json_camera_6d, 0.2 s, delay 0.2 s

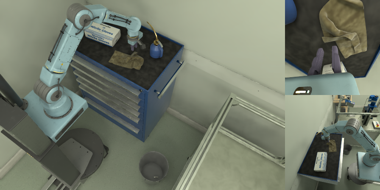R -60 -295 1436, -3 54 84, -58 68 -45, 24. Base. Camera 2095, 2 -53 -85
{"arm": {"position": [-0.060, -0.295, 1.436], "rotation": [0.817, 0.498, -0.290, -0.576, 0.681, -0.453], "gripper": 0.024}, "base": [0.000, 0.000, 0.000]}

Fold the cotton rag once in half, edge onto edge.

{"arm": {"position": [-0.060, -0.285, 1.452], "rotation": [0.817, 0.497, -0.293, -0.576, 0.684, -0.447], "gripper": 0.024}, "base": [0.000, 0.000, 0.000]}
